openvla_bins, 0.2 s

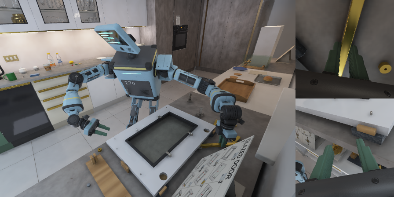R -264 211 845, 94 33 7, -10 47 -87, 40. L 414 250 736, 6 88 47, 0 47 -88, 15. Base. Camera 610, -5 -88 -47

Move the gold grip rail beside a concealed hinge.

128 128 128 128 128 128 93 127 126 126 130 131 122 0 128 128 128
